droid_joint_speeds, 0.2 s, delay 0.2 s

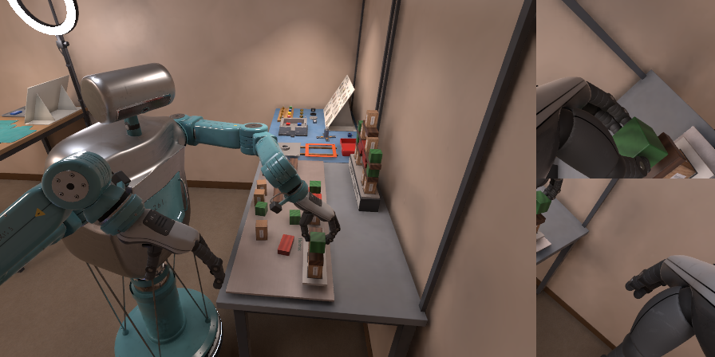R joints 128 80 -79 113 95 -89 23, 454 -371 332, 0 0 -100, 98 20 0, 96, tips 15 -12 123, 21 106 124, 4 106 125. L joints 102 -3 -84 62 53 -86 73, 639 -40 170, 0 0 -100, -99 -16 0, 35, tips 15 -23 124, 21 -73 125, 4 -73 125. Torso joints 229. Base. Camera 698 -674 729, -25 82 -51, 96 28 -3

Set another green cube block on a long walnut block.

[0.00, 0.00, 0.00, 0.00, 0.00, 0.00, 0.00, 0.00, 0.000, 0.000, 0.000, 0.000, 0.000, 0.000, 0.000, 0.000, 0.000, -0.02, -0.02, -0.01, -0.03, -0.01, 0.02, 0.00, 0.79, 0.000, 0.000, 0.000, 0.000, 0.000, 0.000, 0.000, 0.000, 0.000, 0.000, 0.000, 0.000, 0.00]
